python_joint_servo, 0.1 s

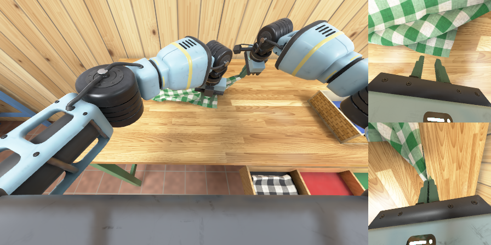R joints 117 32 -83 60 -105 73 -62, 735 -282 892, 38 1 -93, 93 3 38, 2. L joints 119 -15 -94 41 -91 83 43, 600 -100 845, 7 -1 -100, -22 -97 0, 28. Torso joints 355. Base. Head 0 55. Camera 204 0 1244, 57 0 -82, 0 -100 0
right.servo_j([2.046, 0.555, -1.443, 1.050, -1.839, 1.282, -1.089])
right.gripper.move(0.002)
left.servo_j([2.073, -0.260, -1.645, 0.709, -1.596, 1.452, 0.747])
left.gripper.move(0.028)
torso.move(0.355)
base.move(0.000, 0.000, 0.000)
head.move(0.001, 0.960)

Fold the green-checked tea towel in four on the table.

right.servo_j([2.046, 0.547, -1.443, 1.042, -1.839, 1.282, -1.090])
right.gripper.move(0.000)
left.servo_j([2.073, -0.255, -1.645, 0.716, -1.596, 1.452, 0.749])
base.move(0.000, 0.000, -0.001)
